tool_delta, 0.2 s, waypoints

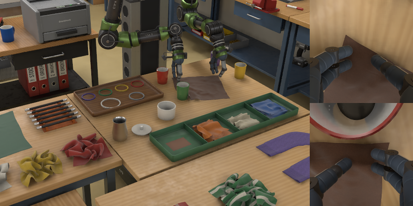R 133 976 1951, 1 100 0, -19 0 98, 27, tips 0 -23 145, 12 22 147, -12 21 146. L 348 968 1991, -1 100 2, 49 2 -87, 27, tips 0 23 146, 12 -21 147, -12 -21 147. Base. Camera 1003, 1 50 86, 100 -1 0

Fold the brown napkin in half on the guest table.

R501500509500502504499t500501500i500500500m500499500 L500503511500500500501t500500500i500501500m500500500 B500500500
